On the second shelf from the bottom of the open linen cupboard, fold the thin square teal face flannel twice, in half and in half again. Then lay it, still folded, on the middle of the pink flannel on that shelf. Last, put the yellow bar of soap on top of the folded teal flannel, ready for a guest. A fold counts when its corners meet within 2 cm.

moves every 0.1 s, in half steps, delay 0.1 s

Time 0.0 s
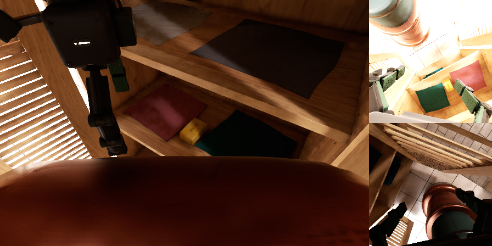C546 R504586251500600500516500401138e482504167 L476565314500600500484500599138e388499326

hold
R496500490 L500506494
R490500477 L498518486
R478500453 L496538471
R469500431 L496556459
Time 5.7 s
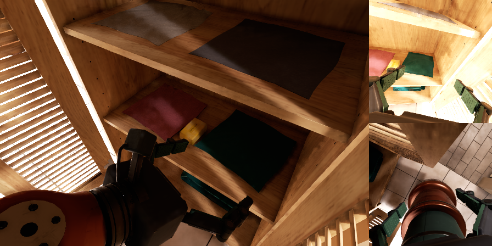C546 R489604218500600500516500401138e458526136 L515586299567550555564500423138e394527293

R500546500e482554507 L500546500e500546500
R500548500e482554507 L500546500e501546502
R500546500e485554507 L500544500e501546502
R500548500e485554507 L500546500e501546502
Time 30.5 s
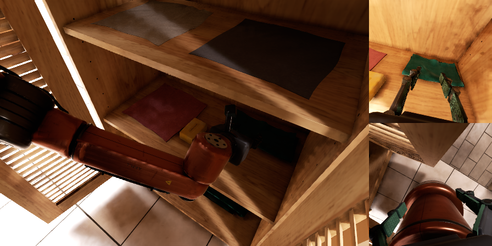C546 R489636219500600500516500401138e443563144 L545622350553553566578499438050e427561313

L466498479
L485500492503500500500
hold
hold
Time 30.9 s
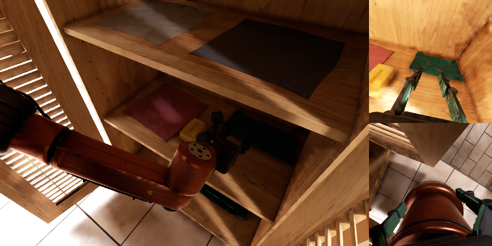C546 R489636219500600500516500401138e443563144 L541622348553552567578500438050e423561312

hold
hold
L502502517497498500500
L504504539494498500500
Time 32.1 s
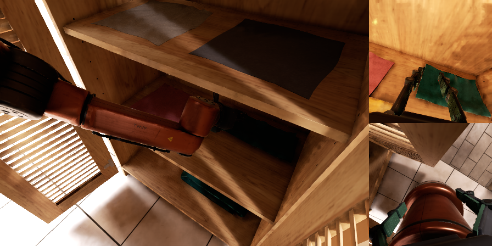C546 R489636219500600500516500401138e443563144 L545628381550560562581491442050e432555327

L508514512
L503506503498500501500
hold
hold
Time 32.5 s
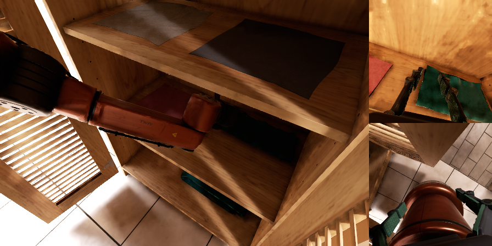C546 R489636219500600500516500401138e443563144 L546630383550561561581491442050e434555327

hold
L506500492501500502540
L511500482503500500540
L522500467504500502540
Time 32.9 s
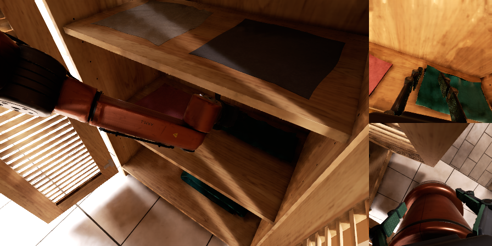C546 R489636219500600500516500401138e443563144 L547630382550561562581492442057e435555326

L527500455505500503540
L535498449507500505540
L533500447507500505536
L535502449507500505500
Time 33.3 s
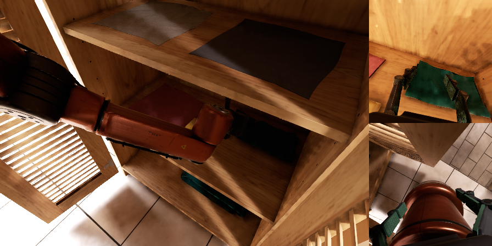C546 R489636219500600500516500401138e443563144 L553630373548560564581496442092e440557322

L529504451507500505500
L521510460
L509516468
L500520479501500502500
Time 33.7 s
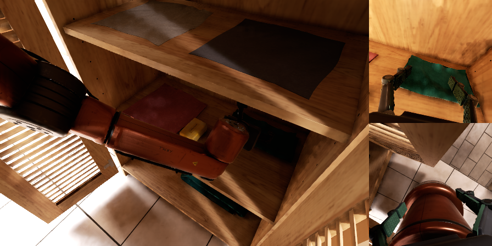C546 R489636219500600500516500401138e443563144 L557632365547559566582500442110e446558317

L494520484
L490516485
L487508485
L488496486
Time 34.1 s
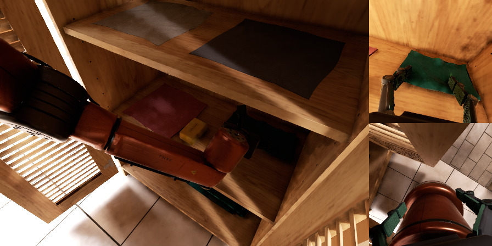C546 R489636219500600500516500401138e443563144 L556635362547559566582500442110e446559315

L489486488
L492476497499500498500
L489470509499500498490
L488474532497500497460
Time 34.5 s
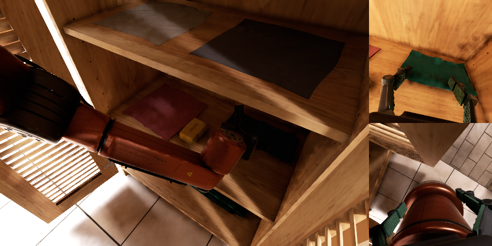C546 R489636219500600500516500401138e443563144 L554631361547559566581500442110e442559316

L482484550495500497460
L477494562495500497460e474492528
L477496565493500495460
L477498568493500495461
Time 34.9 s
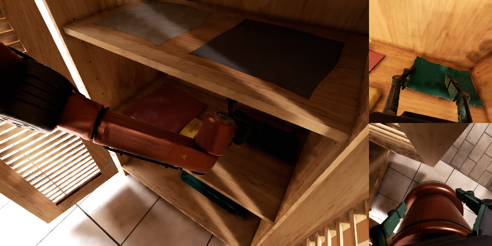C546 R489636219500600500516500401138e443563144 L550629373549560563581495442075e437558321

L476498566493500495500
L481498554
L486498539497500497500
hold
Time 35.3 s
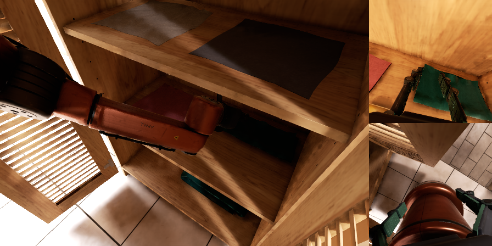C546 R489636219500600500516500401138e443563144 L546629382550561561581491442049e434555326

L497500508
hold
hold
hold
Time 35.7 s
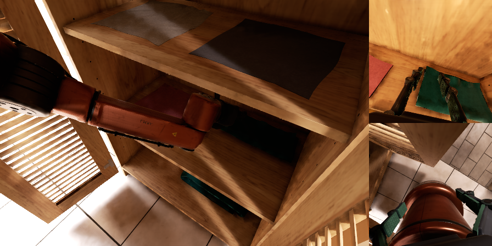C546 R489636219500600500516500401138e443563144 L546629383550561561581491442049e433555327

L500504500
L501512502
L501522502498500501500
L503528503
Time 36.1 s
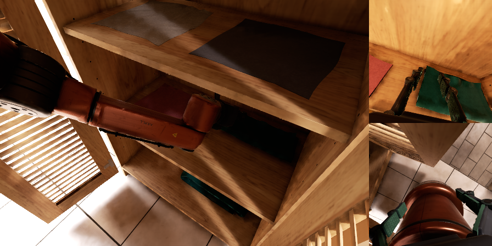C546 R489636219500600500516500401138e443563144 L546632383550561561581491442049e435555326

L501526502
L501522502
L498514501
L500510500
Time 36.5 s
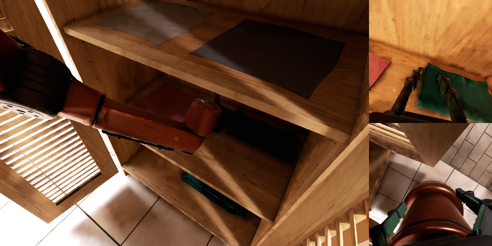C546 R489636219500600500516500401138e443563144 L547635383550561561581491442049e437556325

hold
hold
L498508501498500501460
L498508501498500501460
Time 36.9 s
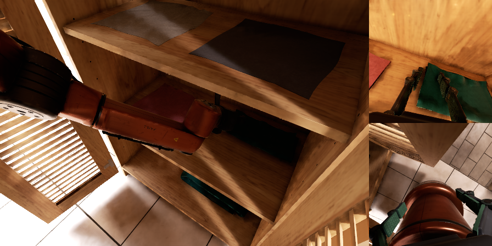C546 R489636219500600500516500401138e443563144 L547635383550561561581492442049e438556325

L498508501500500500460
L500508500499500498460
L499506498497500500490
L496506501498500501490
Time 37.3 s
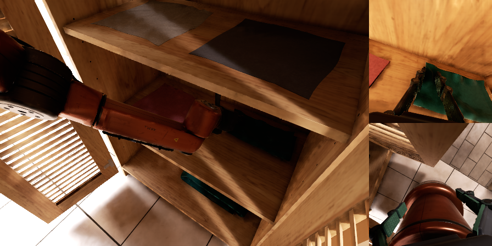C546 R489636219500600500516500401138e443563144 L547635383551561561581491442023e438556325

L494506502500500503490
L494506502500500503490
L494506502500500503492
L494508502500500503493
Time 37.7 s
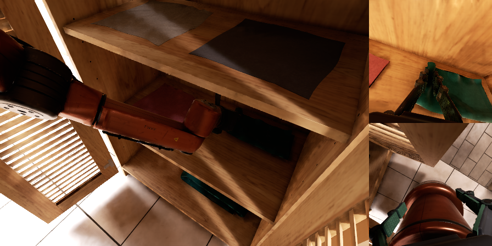C546 R489636219500600500516500401138e443563144 L547635383551561561581491442014e437556325

L496506501500498503493
L496506501498498501494
L496506501500500500495
L494506502501500502495
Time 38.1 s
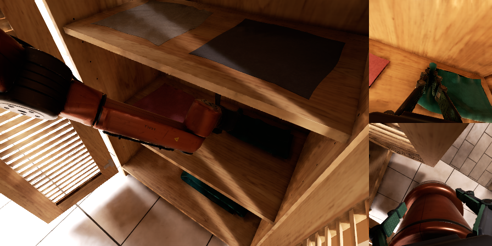C546 R489636219500600500516500401138e443563144 L547635383551561561581491442009e438556325

L494506502500500503495
hold
hold
hold
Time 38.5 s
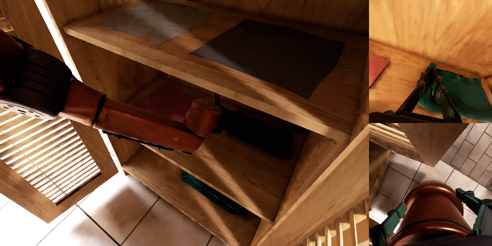C546 R489636219500600500516500401138e443563144 L547635383550561561581491442008e437556325

L497498500501500502500
L499488498
L505470493504500502500
L514454488507500502500
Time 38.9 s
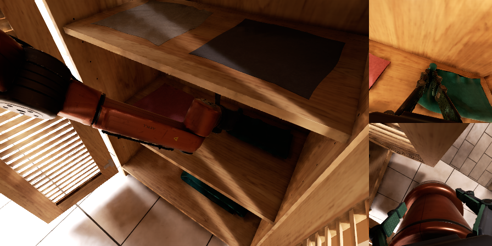C546 R489636219500600500516500401138e443563144 L547633383550561561581492442008e436556326

L527442479511500501500
L539440471514502498500
L554446461514502498500
L564454455514502498500
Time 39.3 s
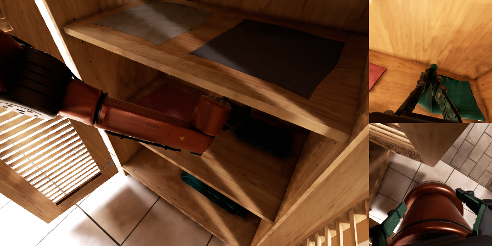C546 R489636219500600500516500401138e443563144 L554623378551556565580496441008e438556325

L573466453510502499500
L576480450507502502500
L579496450502504506500
L579510450499504508500
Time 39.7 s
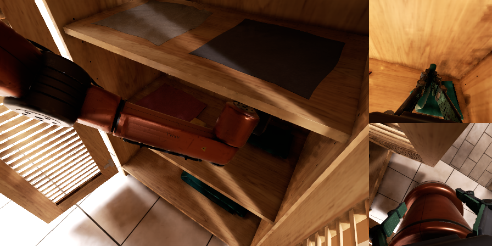C546 R489636219500600500516500401138e443563144 L570619368551553567579501439008e451556320

L574524454496504511500
L567536458493502514500
L552546468493502514500
L537548476495504512500
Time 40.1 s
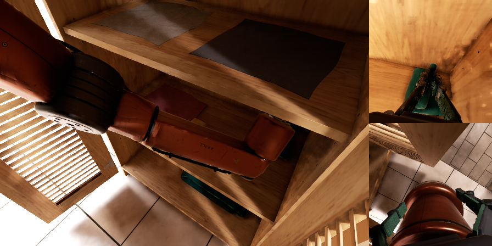C546 R489636219500600500516500401138e443563144 L581626361547559565578506438008e468552313

L521542484497504508500
L512528492497502505500
L505516496
hold
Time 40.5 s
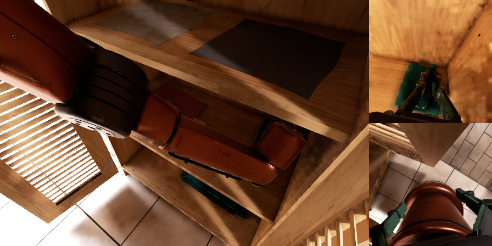C546 R489636219500600500516500401138e443563144 L584631359546562564577507437008e476549309

hold
hold
L500500500500500500527
hold
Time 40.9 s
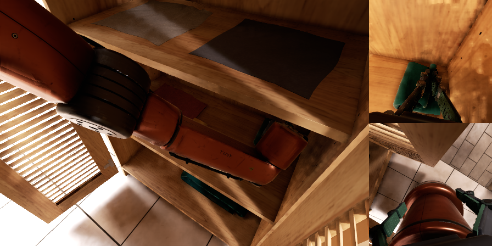C546 R489636219500600500516500401138e443563144 L584631359546562564577507437015e476549309

hold
hold
hold
hold
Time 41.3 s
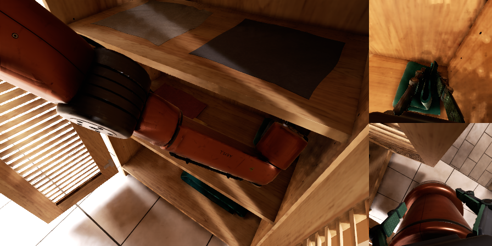C546 R489636219500600500516500401138e443563144 L584631359546562564577507437035e476549309

hold
hold
L497490497
L493478492
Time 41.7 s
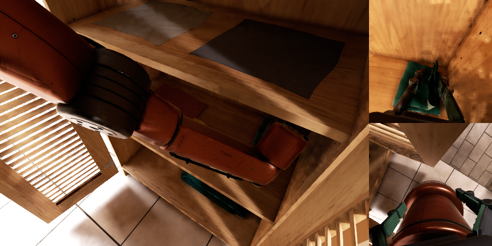C546 R489636219500600500516500401138e443563144 L584630359546562564577507437035e475550309

L487464488
L477458480502500499515
L460462469502498496500
L440474459503496495500e421536492
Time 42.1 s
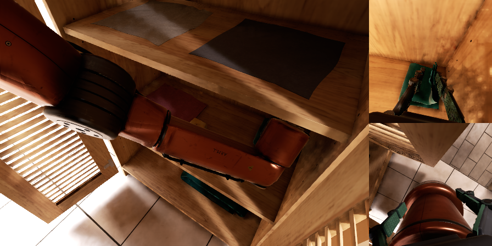C546 R489636219500600500516500401138e443563144 L578623355547561564578506437043e466554311

L424488452503494492500e410538483
L416496446504494489500
L411500447505494488500
L414500447504494489500
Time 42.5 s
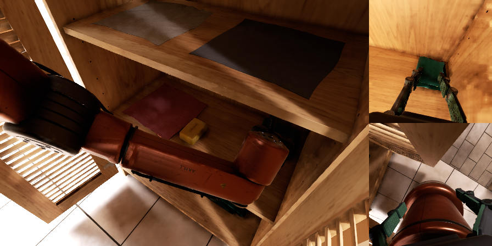C546 R489636219500600500516500401138e443563144 L565622346548558566580503440050e449560308

L429502455503494492500
L450500467503496495500
L471500482
hold
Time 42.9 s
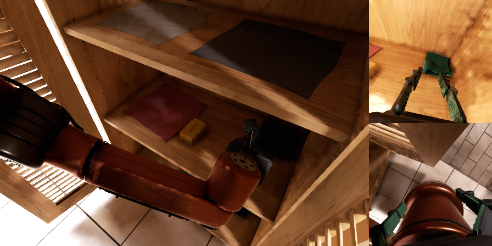C546 R489636219500600500516500401138e443563144 L554622340549555568581501442050e439563305

hold
hold
hold
Le497504479
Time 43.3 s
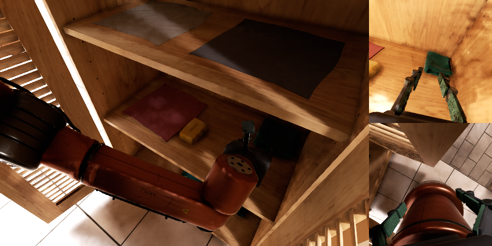C546 R489636219500600500516500401138e443563144 L554622340548554569581501442050e438563305

Le496508459
L500502500499500498500e494510444
L500500500e495508451
Le498504470
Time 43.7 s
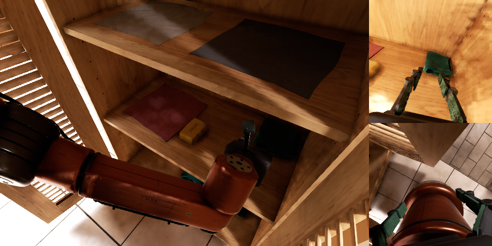C546 R489636219500600500516500401138e443563144 L554622340549555568581500442050e437564297

hold
hold
hold
L507500515499498498500
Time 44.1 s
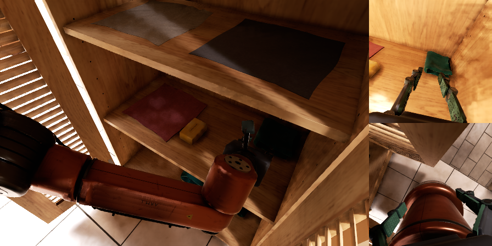C546 R489636219500600500516500401138e443563144 L554622340549554568581500442050e437564295

L517500535495496497500
L535500565489494494500
L547504584485494492500
L548508591481496490500
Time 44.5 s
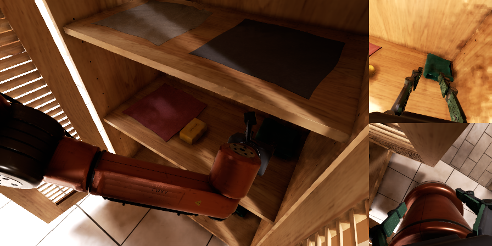C546 R489636219500600500516500401138e443563144 L559622350548557567583494445050e443563300

L544514584481496490500
L531516560485498492500
L522516537489500494500
L507510518495500497500
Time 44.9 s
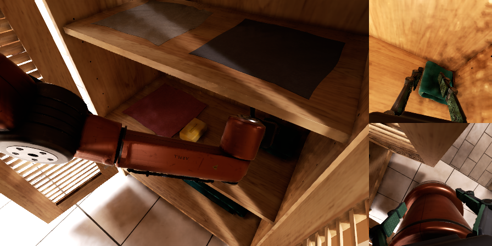C546 R489636219500600500516500401138e443563144 L566626362550560562583484447050e450560307

hold
L500500500
hold
hold
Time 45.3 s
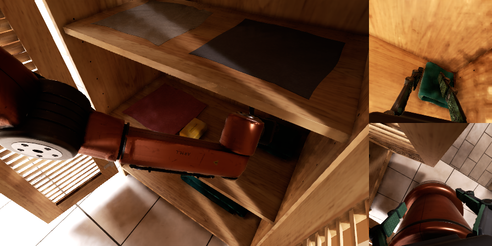C546 R489636219500600500516500401138e443563144 L566626363551561561583483448050e451560307

L503506500
L503516500500498500500
L504528502499496498500
L503536503
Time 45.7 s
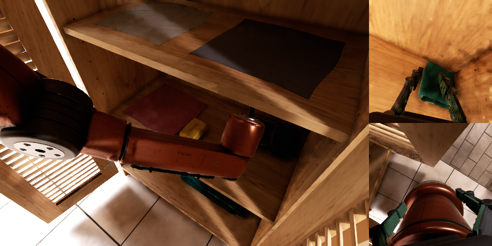C546 R489636219500600500516500401138e443563144 L567629363550561562584483449050e453559307

L503532503500496500500
L501526502
L500518500
L500512500
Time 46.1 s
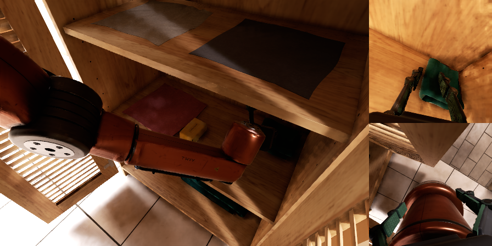C546 R489636219500600500516500401138e443563144 L567634364549560563585483450050e457558307

hold
hold
L500504500500500500460
L500504500500500500460
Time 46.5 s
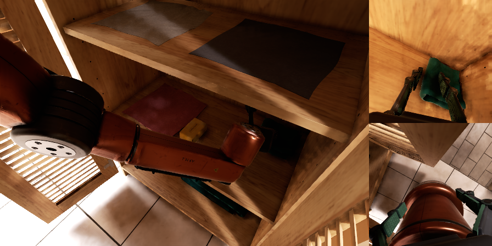C546 R489636219500600500516500401138e443563144 L567634364549560563585483450048e457558307

L500504500500500500460
L498502501498500501460
L496504501498500501490
L494504502498500501490
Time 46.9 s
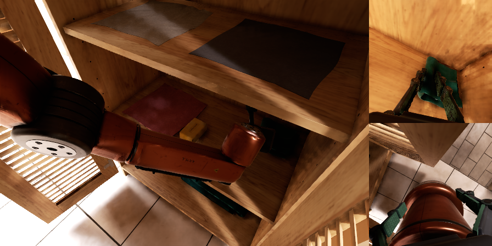C546 R489636219500600500516500401138e443563144 L568634363550560562585482450023e457558307

L494506502501500502490
L496504501501500502490
L496506501501500502490
L496506501498498501492
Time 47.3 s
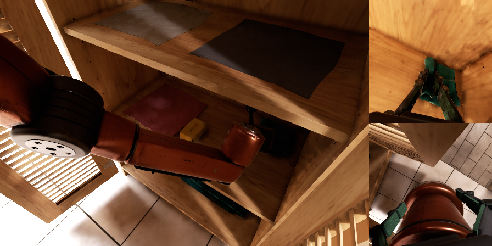C546 R489636219500600500516500401138e443563144 L568634363550560563584482449015e457558307

L496506501498498501493
L496506501500500503494
L494506502500500503494
L494506502500500503494
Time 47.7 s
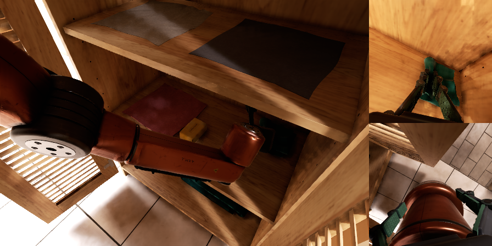C546 R489636219500600500516500401138e443563144 L568634363550560563584482449011e457558307

hold
hold
hold
hold
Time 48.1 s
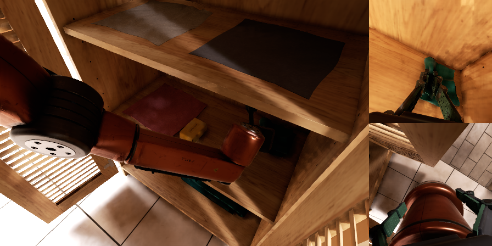C546 R489636219500600500516500401138e443563144 L568634363550560562584482449010e457558307

L497496500501498502500
L499484498504498502500
L503464495510498502500
L506444492514496501500
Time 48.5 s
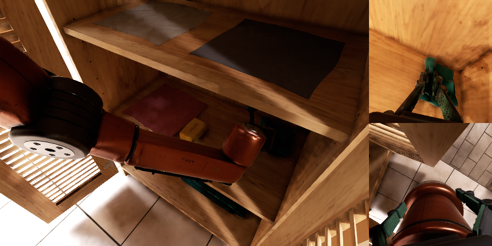C546 R489636219500600500516500401138e443563144 L568630363549558565585485450010e456559306

L508430491521496503500
L505424493525496505500
L497424500527498506500
L485428507525498507500
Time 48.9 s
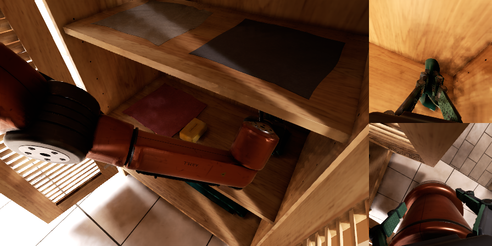C546 R489636219500600500516500401138e443563144 L569618362547550573586493450010e455559305

L463446524521496506500
L440466541514494504500e450510509
L421484558507494502500e434510515
L411492565503494500500
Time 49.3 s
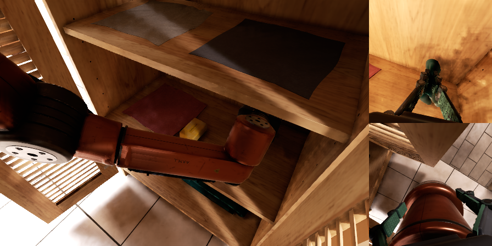C546 R489636219500600500516500401138e443563144 L557610370543545578588500452010e446561307

L406496569503494500500
L405498567503494500500
L405500567501494502500
L405500564501492502500
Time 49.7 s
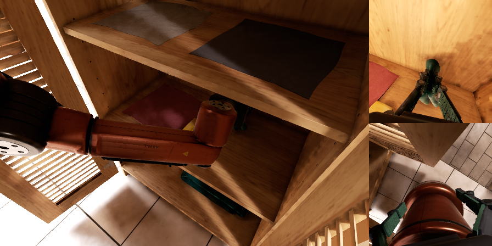C546 R489636219500600500516500401138e443563144 L542610381541544580589500454010e431561312

L407498560500492500500
L407500555500492500500
L407500555500492500500
L407500552503492500500
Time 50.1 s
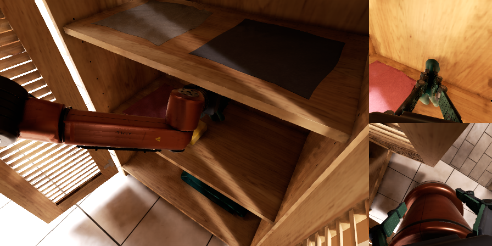C546 R489636219500600500516500401138e443563144 L522610393537545581591500459010e417560315

L409500542503492500500
L413500525501492502500
L419500502
L422504483
